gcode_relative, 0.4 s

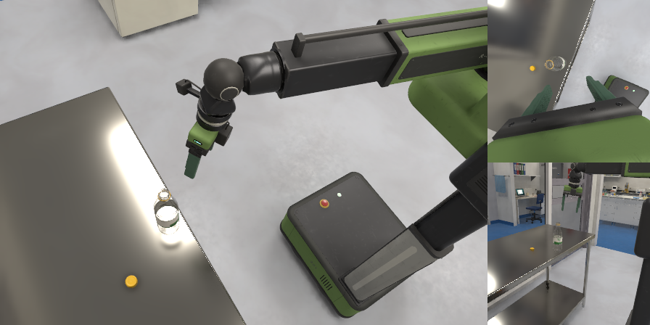R 241 738 316, 4 16 -99, 56 -82 -11, 81. Camera -161 967 1079, 38 -35 -85, -53 -84 11

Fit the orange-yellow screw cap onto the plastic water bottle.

G91 G1 X-21.2 Y73.8 Z4.3 A2.8 B-3.9 C14.4 S73.7
